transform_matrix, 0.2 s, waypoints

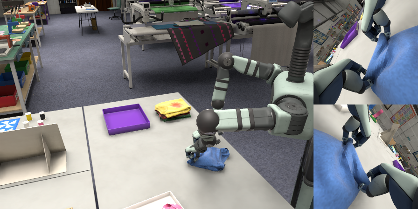R 457 -55 25, 0 0 -100, 89 46 0, 0, tips 13 31 103, 15 48 104, 6 38 53, -9 36 47. L 457 74 24, 0 0 -100, -91 42 0, 0, tips 13 -31 103, 15 -50 104, 6 -37 53, -8 -36 47. Base. Camera 214 1183 893, 33 -84 -44, -94 -35 -3
right matrix: -0.460 0.888 0.001 0.457 0.888 0.460 0.001 -0.055 0.001 0.001 -1.000 0.025; gripper: 0.000; thumb: 0.013 0.031 0.103; index: 0.015 0.048 0.104; middle: 0.006 0.038 0.053; ring: -0.009 0.036 0.047
left matrix: -0.418 -0.909 -0.001 0.457 -0.909 0.418 -0.003 0.074 0.003 0.000 -1.000 0.024; gripper: 0.000; thumb: 0.013 -0.031 0.103; index: 0.015 -0.050 0.104; middle: 0.006 -0.037 0.053; ring: -0.008 -0.036 0.047
base: 0.000 0.000 0.000

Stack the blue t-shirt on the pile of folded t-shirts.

right matrix: -0.459 0.888 0.002 0.454 0.888 0.459 0.001 -0.055 0.000 0.002 -1.000 0.037; thumb: 0.015 0.045 0.098; index: 0.016 0.035 0.099; middle: 0.006 0.037 0.053
left matrix: -0.417 -0.909 -0.001 0.455 -0.909 0.417 -0.001 0.075 0.002 0.000 -1.000 0.036; thumb: 0.014 -0.042 0.099; index: 0.016 -0.037 0.099
